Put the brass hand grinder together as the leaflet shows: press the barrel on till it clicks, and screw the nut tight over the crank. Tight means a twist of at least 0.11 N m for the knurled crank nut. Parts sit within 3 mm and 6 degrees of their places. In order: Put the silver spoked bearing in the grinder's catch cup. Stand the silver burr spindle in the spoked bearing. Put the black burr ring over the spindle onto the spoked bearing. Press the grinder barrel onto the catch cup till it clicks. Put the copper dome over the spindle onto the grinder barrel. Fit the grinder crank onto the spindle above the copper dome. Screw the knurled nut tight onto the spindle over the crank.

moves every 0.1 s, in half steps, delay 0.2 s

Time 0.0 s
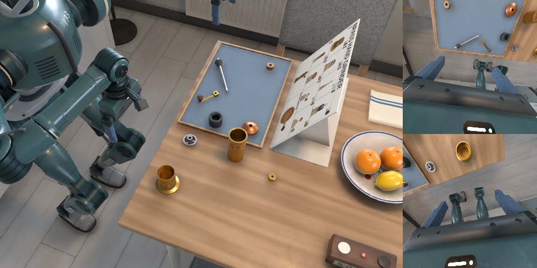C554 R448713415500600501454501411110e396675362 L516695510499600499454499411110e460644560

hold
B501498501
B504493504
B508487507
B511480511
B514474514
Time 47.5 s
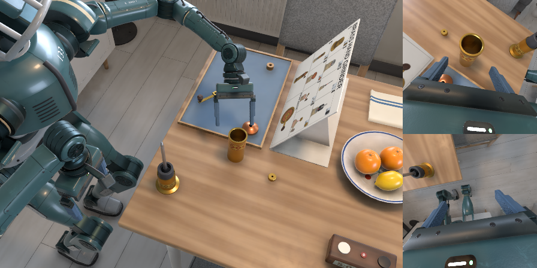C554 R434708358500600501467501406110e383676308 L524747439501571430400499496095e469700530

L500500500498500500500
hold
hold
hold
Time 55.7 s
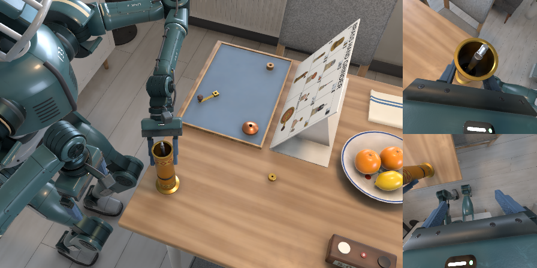C554 R434708358500600501467501406110e383676308 L472740399502572431400500496053e478689511

L498512502
L498512502
L498510502502500500500
hold
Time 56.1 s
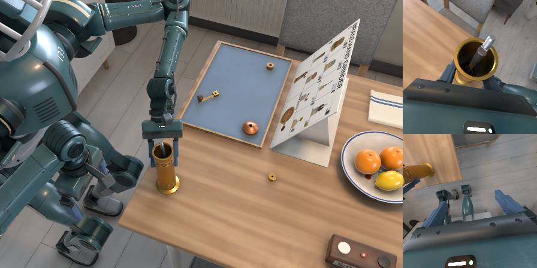C554 R434708359500600501467501406110e383676308 L472743399502571430400499496053e478691512

hold
L498504502
L498500502
L498496502
hold
L498494502
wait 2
L498496500502500500518
hold
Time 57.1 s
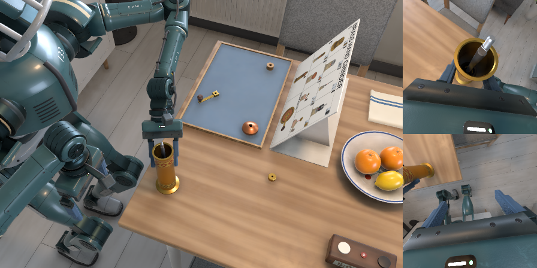C554 R435708358500600501467501406110e383676308 L472743399503572430400499496053e478691512

hold
hold
hold
hold
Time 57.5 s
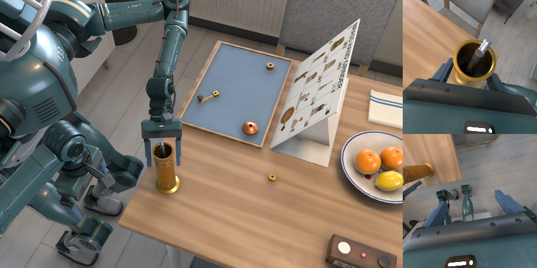C554 R434708358500600501467501406110e383676308 L472742399503572431400499496071e478691511

Re500500500 L500486514e496484516
L499470530e490474533
L497456544
L498450550
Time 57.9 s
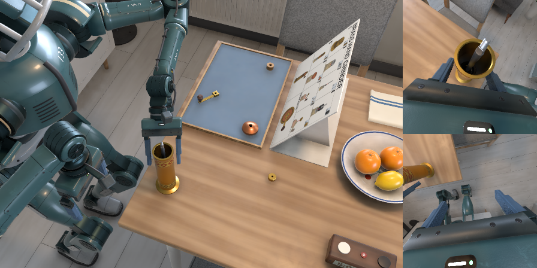C554 R435708358500600501467501406110e383676308 L472740401503572431400499496071e478689512

L510454555504498500500
L527466559508496501500
L558496559518488502500
L584524558528482503506
